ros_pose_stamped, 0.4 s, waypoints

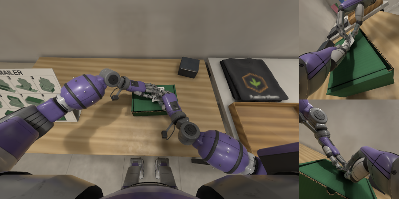R 365 -48 895, 57 36 -74, 76 11 64, 10, tips 15 35 124, 21 61 125, 4 59 125, -12 55 121. L 409 51 837, 3 -6 -100, -22 97 -6, 32, tips 55 -104 74, 27 -145 93, 6 -156 98, -17 -145 97. Base. Head 0 62. Camera 100 0 1387, 47 0 -88, 0 -100 0
right_pose: {position: {x: 0.3650, y: -0.0482, z: 0.8951}, orientation: {x: 0.575, y: 0.733, z: 0.340, w: 0.125}}
right_gripper: {position: 0.0097}
right_thumb: {thumb_x: 0.0147, thumb_y: 0.0352, thumb_z: 0.1238}
right_index: {index_x: 0.0210, index_y: 0.0607, index_z: 0.1249}
right_middle: {middle_x: 0.0044, middle_y: 0.0590, middle_z: 0.1249}
right_ring: {ring_x: -0.0120, ring_y: 0.0553, ring_z: 0.1209}
left_pose: {position: {x: 0.4091, y: 0.0509, z: 0.8374}, orientation: {x: -0.110, y: 0.993, z: -0.029, w: 0.010}}
left_gripper: {position: 0.0320}
left_thumb: {thumb_x: 0.0552, thumb_y: -0.1036, thumb_z: 0.0743}
left_index: {index_x: 0.0270, index_y: -0.1452, index_z: 0.0932}
left_middle: {middle_x: 0.0056, middle_y: -0.1562, middle_z: 0.0983}
left_ring: {ring_x: -0.0168, ring_y: -0.1452, ring_z: 0.0970}
base: {forward: 0.0000, left: 0.0000, turn_left: 0.000}
head: {pan: 0.001, tilt: 1.082}

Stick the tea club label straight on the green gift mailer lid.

right_pose: {position: {x: 0.3344, y: -0.0491, z: 0.8958}, orientation: {x: 0.575, y: 0.734, z: 0.341, w: 0.124}}
right_gripper: {position: 0.0238}
right_thumb: {thumb_x: 0.0147, thumb_y: 0.0266, thumb_z: 0.1241}
right_index: {index_x: 0.0211, index_y: 0.0638, index_z: 0.1249}
right_middle: {middle_x: 0.0044, middle_y: 0.0639, middle_z: 0.1250}
right_ring: {ring_x: -0.0119, ring_y: 0.0648, ring_z: 0.1218}
left_pose: {position: {x: 0.4077, y: 0.0547, z: 0.8290}, orientation: {x: -0.111, y: 0.994, z: 0.000, w: 0.001}}
left_gripper: {position: 0.0167}
left_thumb: {thumb_x: 0.0557, thumb_y: -0.1038, thumb_z: 0.0736}
left_index: {index_x: 0.0274, index_y: -0.1443, index_z: 0.0956}
left_middle: {middle_x: 0.0020, middle_y: -0.1436, middle_z: 0.1118}
left_ring: {ring_x: -0.0177, ring_y: -0.1416, ring_z: 0.1010}
